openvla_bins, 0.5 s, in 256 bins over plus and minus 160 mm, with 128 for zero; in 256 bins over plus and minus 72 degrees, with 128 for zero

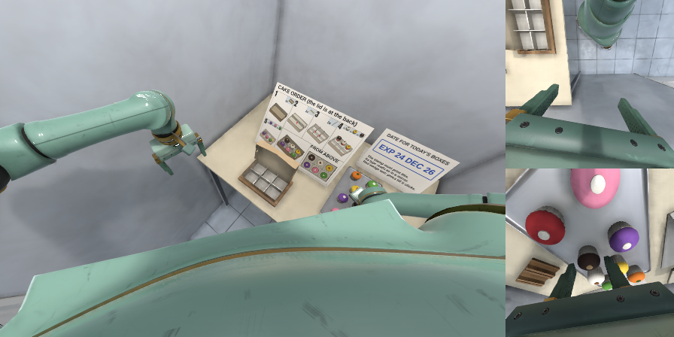R 445 147 694, 37 23 90, -54 -74 41, 52. L -216 -23 555, 3 52 85, -80 52 -29, 110. Base. Camera 721, 0 -48 -87

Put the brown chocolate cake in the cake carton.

127 123 118 128 128 128 86 128 128 128 128 128 128 255 128 128 128
